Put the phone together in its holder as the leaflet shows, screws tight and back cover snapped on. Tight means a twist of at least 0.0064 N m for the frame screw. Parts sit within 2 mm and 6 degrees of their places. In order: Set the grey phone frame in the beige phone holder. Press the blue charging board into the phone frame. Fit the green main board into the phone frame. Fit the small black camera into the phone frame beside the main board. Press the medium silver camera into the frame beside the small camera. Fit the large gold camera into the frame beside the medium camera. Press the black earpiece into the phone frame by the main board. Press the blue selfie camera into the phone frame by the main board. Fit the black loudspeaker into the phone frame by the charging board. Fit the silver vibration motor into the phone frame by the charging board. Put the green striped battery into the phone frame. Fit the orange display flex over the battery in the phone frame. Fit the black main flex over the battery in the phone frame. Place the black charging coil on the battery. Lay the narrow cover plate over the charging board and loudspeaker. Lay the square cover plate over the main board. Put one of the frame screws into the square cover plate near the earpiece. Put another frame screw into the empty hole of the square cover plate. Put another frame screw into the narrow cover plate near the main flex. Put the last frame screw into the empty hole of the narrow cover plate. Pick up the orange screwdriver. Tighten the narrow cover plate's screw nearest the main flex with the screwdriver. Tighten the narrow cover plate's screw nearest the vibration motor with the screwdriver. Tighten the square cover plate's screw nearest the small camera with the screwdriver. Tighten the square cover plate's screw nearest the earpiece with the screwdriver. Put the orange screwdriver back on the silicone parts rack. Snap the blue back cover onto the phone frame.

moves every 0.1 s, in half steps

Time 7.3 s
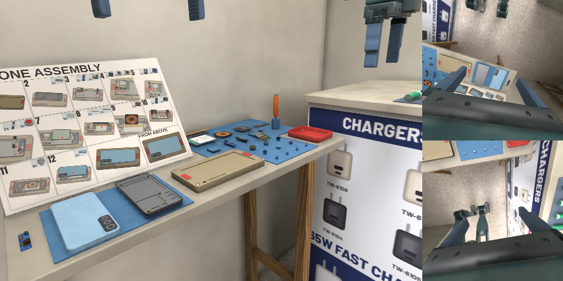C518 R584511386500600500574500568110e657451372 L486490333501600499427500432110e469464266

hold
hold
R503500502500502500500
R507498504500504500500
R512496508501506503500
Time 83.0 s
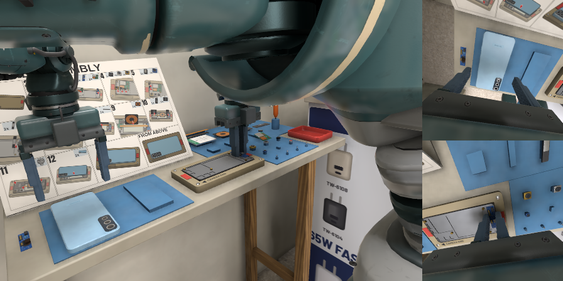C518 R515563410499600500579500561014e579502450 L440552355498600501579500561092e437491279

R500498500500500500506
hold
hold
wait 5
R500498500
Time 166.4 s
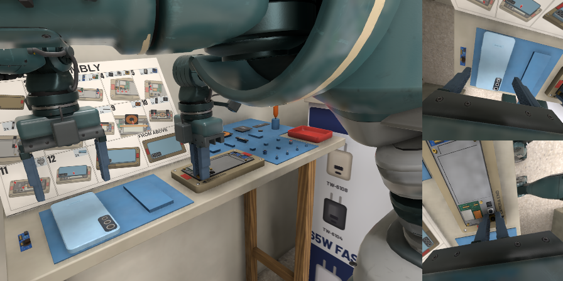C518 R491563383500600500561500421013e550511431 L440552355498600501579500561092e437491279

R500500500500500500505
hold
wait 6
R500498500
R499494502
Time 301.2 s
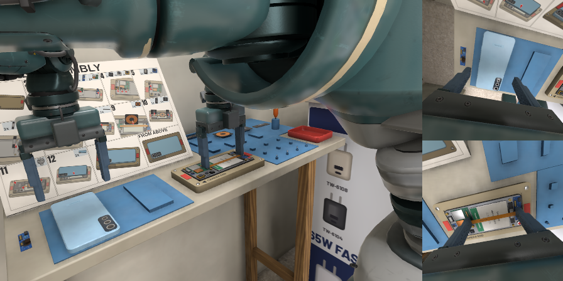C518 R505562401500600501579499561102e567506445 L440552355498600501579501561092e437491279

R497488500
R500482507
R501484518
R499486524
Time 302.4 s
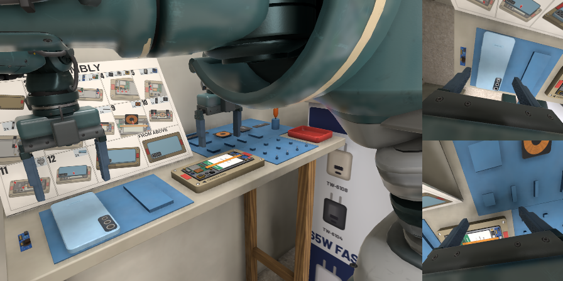C518 R504558424498600502579500561110e576502450 L440552355498600501579500561092e437491279

R495498566
R485502564503500502500
R474506558
R467506555503500502500
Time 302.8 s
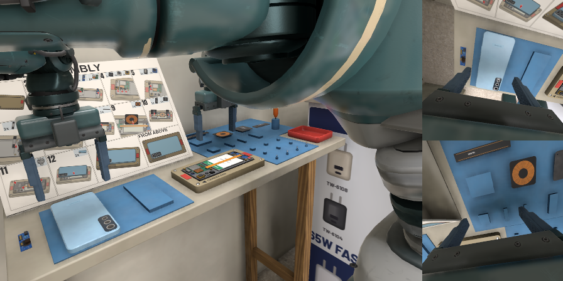C518 R501558439497600504579501561110e577501450 L440552355498600501579501561092e437491279

R465506556503500502500
R467504555505500504500
R468504553
R471506546506500499500
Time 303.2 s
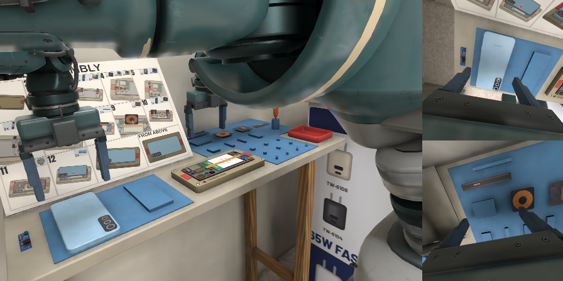C518 R494559451495600506579500561110e571501448 L440552355498600501579501561092e437491279

R472508537507500498500
R473508532507500498500
R474508531507500498500
R482506524
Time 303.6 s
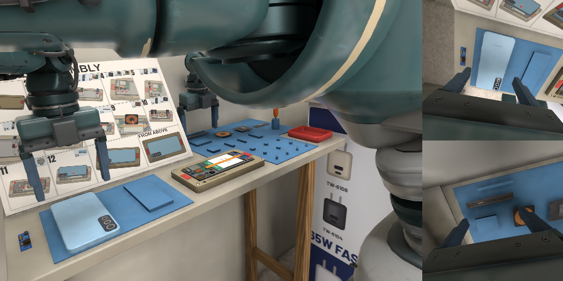C518 R488561459497599510579496561110e564500444 L440552355498600501579501561092e437491279

R488504516
R490504513
R490504510
R490504510
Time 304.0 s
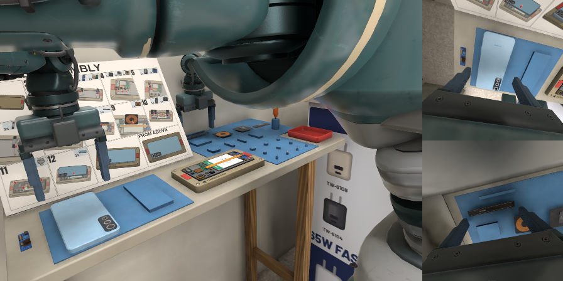C518 R486562462497599511579496561110e560501442 L440552355498600501579501561092e437491279

R490506510
R493506510
R495504506
R498504506
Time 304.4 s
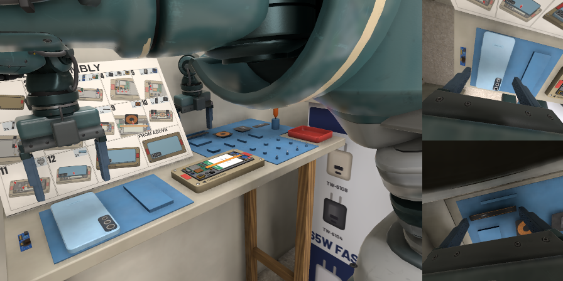C518 R484563463497599511579496561110e558501441 L440552355498600501579501561092e437491279

R498506506
R498504503
hold
hold
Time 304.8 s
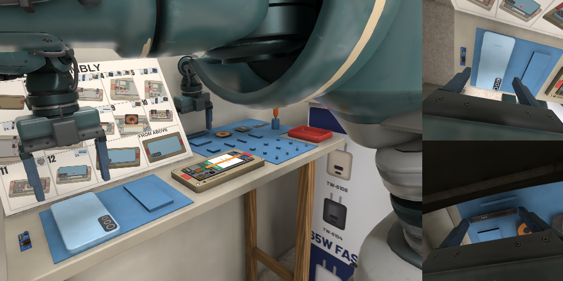C518 R484564464497599511579496561110e557501440 L440552355498600501579500561092e437491279

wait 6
R500502500
R500504500
R498506499
R498506499
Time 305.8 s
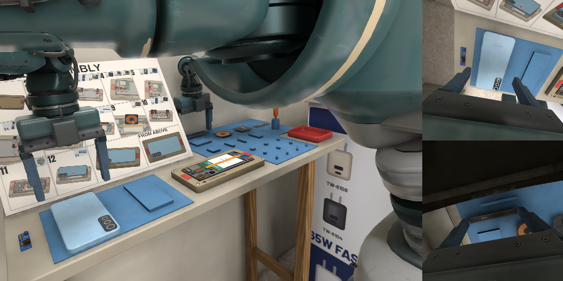C518 R484564464497599511579496561110e557502440 L440552355498600501579500561092e437491279

R498506499
hold
R500502500
R500502500
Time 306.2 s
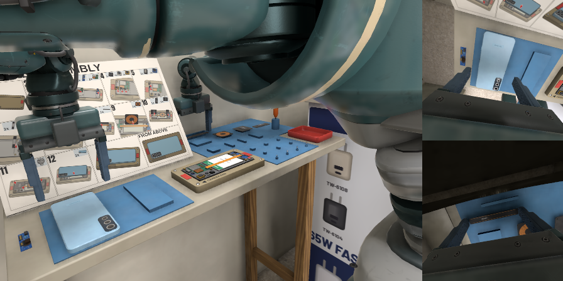C518 R483565464497599511579496561110e557502440 L440552355498600501579500561092e437491279

hold
hold
R502500501
hold
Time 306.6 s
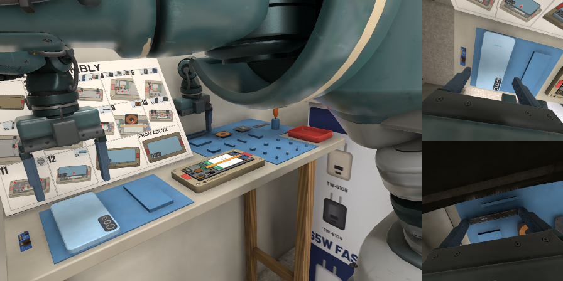C518 R484565464497599511579496561110e557502440 L440552355498600501579500561092e437491279

hold
R502500501
hold
R502500501
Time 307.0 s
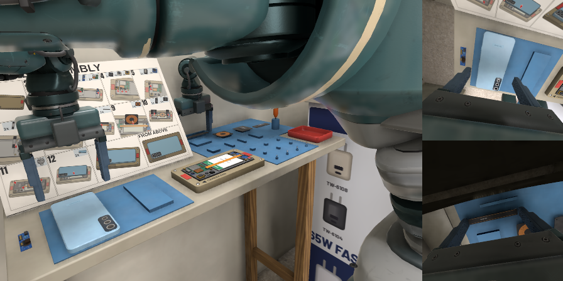C518 R484565464497599511579496561110e557502440 L440552355498600501579500561092e437491279

hold
R502500501
hold
hold
R500500500499500502500
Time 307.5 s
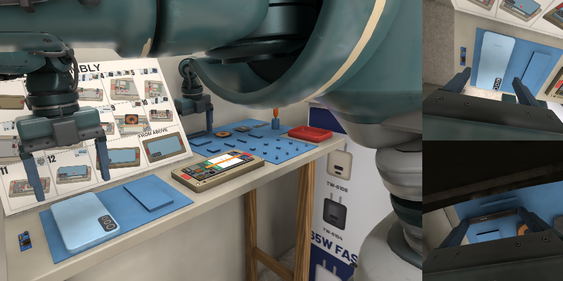C518 R484565464497599511579496561110e557502440 L440552355498600501579500561092e437491279

hold
hold
hold
R502502501499502502500
hold
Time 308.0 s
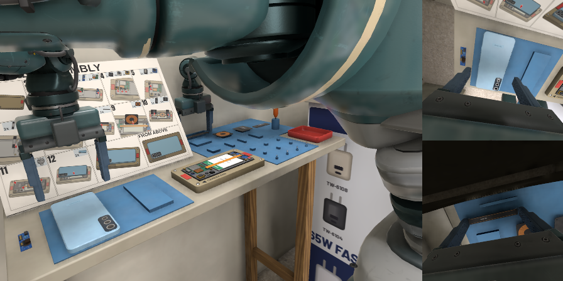C518 R484565464496599510579497561110e558502440 L440552354499600501579500561092e437491279

hold
hold
hold
R500500500499498502500
hold
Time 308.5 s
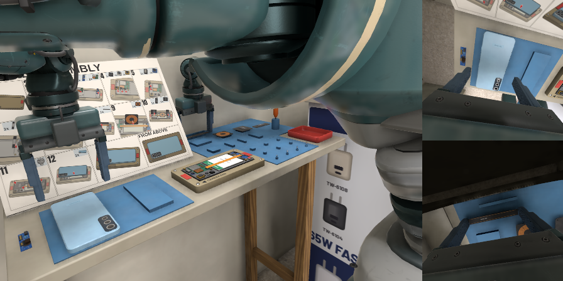C518 R484565465495599509579498561110e558502441 L440552355498600501579500561092e437491279

R502500501499500502500
hold
hold
R500502500499500502500
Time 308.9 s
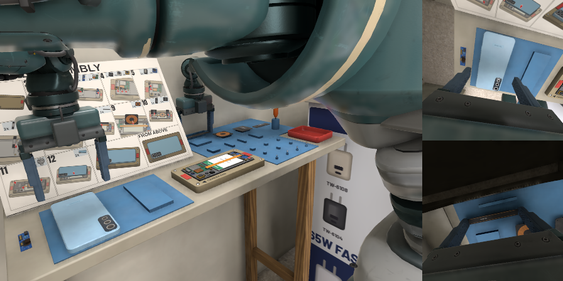C518 R484565465495599509579499561110e559503441 L440552355498600501579500561092e437491279

hold
hold
R499500502
hold
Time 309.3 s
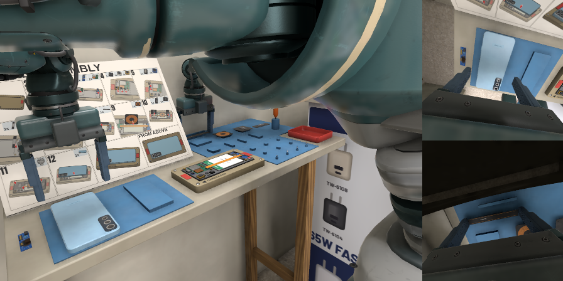C518 R484566465494599508579500561110e559503441 L440552355498600501579500561092e437491279

hold
hold
hold
hold
hold
hold
hold
R500500500499500502496
hold
hold
hold
R500500500500500500496
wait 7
R500498500
